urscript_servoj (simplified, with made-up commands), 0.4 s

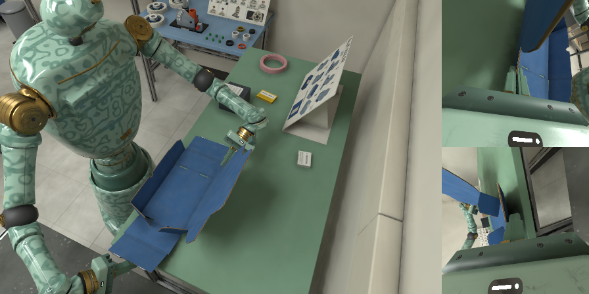R joints 16 38 11 81 127 -101 -154, 489 -361 820, 36 79 -49, 5 -54 -84, 0. L joints 56 21 -39 60 128 -105 -20, 548 91 830, -21 -80 -57, -89 -9 45, 2. Torso joints 275. Base. Camera 859 -461 1726, -32 54 -78, 87 50 -1
right: servoj([0.2868, 0.6629, 0.1949, 1.4156, 2.2113, -1.7711, -2.6912])
right: rq_move(255)
left: servoj([0.9762, 0.3615, -0.6727, 1.0541, 2.2386, -1.8393, -0.3433])
left: rq_move(250)
set_torso([0.275])
set_base([0.000, 0.000, 0.0000])

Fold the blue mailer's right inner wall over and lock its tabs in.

right: servoj([0.2648, 0.7018, 0.1882, 1.5658, 2.1572, -1.7311, -2.5884])
left: servoj([0.9803, 0.3600, -0.6768, 1.0562, 2.2357, -1.8440, -0.3428])
left: rq_move(255)
